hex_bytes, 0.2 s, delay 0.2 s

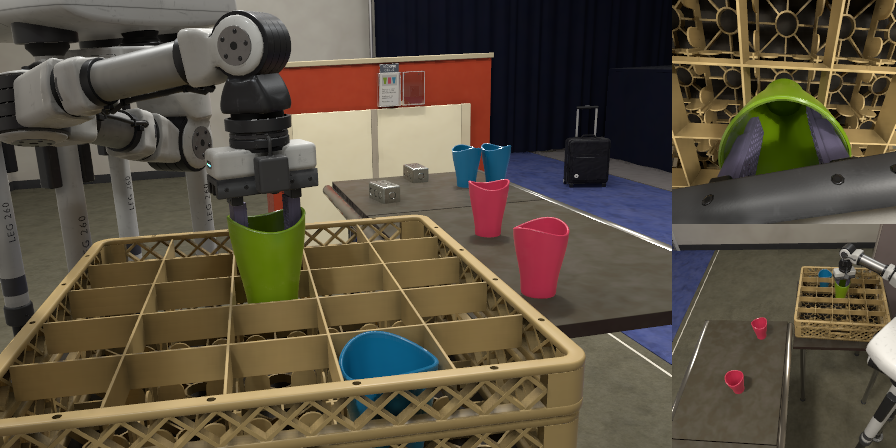R -84 207 655, 1 100 0, 91 -1 41, 45. Camera 1151, -1 26 97, 100 4 0

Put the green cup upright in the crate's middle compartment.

7F77FC94C8008008006C2
